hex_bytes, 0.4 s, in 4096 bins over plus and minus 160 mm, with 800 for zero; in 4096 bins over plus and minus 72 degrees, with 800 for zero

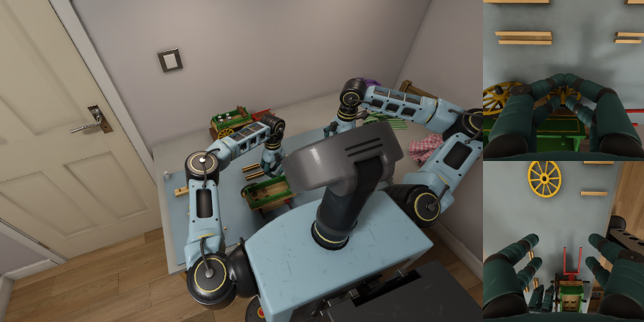R 300 644 636, 0 100 0, 35 0 -94, 64, tips 19 -40 131, 19 41 131, -19 40 131, -19 -40 131. L 66 750 613, 3 99 -12, 95 1 33, 0, tips 19 7 129, 19 -4 128, -19 -10 130, -19 9 130. Base. Camera 1629, -6 74 67, 100 8 0

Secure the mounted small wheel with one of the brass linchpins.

8008008008008008006CD800800800800800800800800800800800800804804826800800800FF7800800800800800800800800800800800800800800800
